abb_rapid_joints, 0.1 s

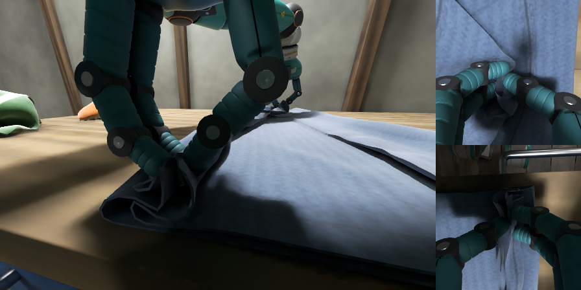R joints 136 23 -75 116 110 -83 20, 239 93 846, -13 -3 -99, -22 98 0, 1, tips 0 -8 142, 12 10 144, -12 10 145. L joints 126 32 -79 43 -93 75 -38, 755 51 852, 34 -8 -94, 19 -97 15, 0, tips 0 3 140, 12 -7 144, -12 -10 145. Torso joints 313. Base. Head 25 18. Camera 171 39 878, 86 40 -31, 42 -91 0
T_ROB_R: MoveAbsJ [135.7,22.7,-74.7,116.4,110.0,-82.8,19.6], vmax, fine, tool0;
T_ROB_R: g_MoveTo 0.6;
T_ROB_R: Set_thumb [0.0,-7.6,141.9];
T_ROB_R: Set_index [11.5,9.8,144.5];
T_ROB_R: Set_middle [-11.5,10.4,144.7];
T_ROB_L: MoveAbsJ [126.1,32.3,-78.5,42.8,-93.4,74.9,-38.4], vmax, fine, tool0;
T_ROB_L: g_MoveTo 0.0;
T_ROB_L: Set_thumb [0.0,2.6,140.2];
T_ROB_L: Set_index [11.5,-7.0,143.7];
T_ROB_L: Set_middle [-11.5,-9.7,144.6];
Set_torso [312.5];
Set_base [0.0,0.0,0.0];
Set_head [25.0,17.9];

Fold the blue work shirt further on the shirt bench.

T_ROB_R: MoveAbsJ [135.7,22.9,-74.6,116.5,110.1,-82.9,19.6], vmax, fine, tool0;
T_ROB_R: g_MoveTo 0.0;
T_ROB_R: Set_thumb [0.0,9.4,132.9];
T_ROB_R: Set_index [11.5,-5.2,137.5];
T_ROB_R: Set_middle [-11.5,-5.6,137.7];
T_ROB_L: Set_thumb [0.0,-15.5,128.6];
T_ROB_L: Set_index [11.5,9.5,135.3];
T_ROB_L: Set_middle [-11.5,9.9,135.1];
Set_base [0.0,-0.1,0.0];
Set_head [24.9,17.9];
